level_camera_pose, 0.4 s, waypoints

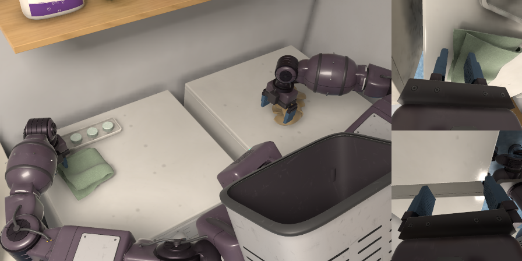R 331 973 1112, 0 100 1, 64 0 -77, 94. L -386 1075 916, 9 99 7, 75 -11 65, 33. Camera 1123, 4 70 72, 100 -5 0
R583743528500600501564500423094 L404769479509599507575489565033

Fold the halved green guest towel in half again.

R583743528500600500564500423094 L404773479509599508575488565033
